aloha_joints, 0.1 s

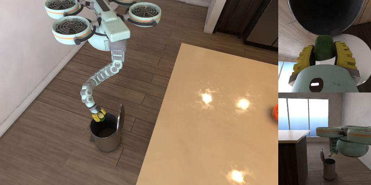R joints 30 7 30 16 87 -30 -88, 508 -274 482, 48 27 -83, -59 80 -8, 47. Torso joints 276. Camera 1218 -337 1677, -53 29 -79, 43 90 4
[0.529, 0.126, 0.515, 0.278, 1.517, -0.532, -1.534, 0.54, 0.276]

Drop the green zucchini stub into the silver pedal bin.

[0.537, 0.126, 0.517, 0.283, 1.521, -0.535, -1.521, 0.43, 0.248]
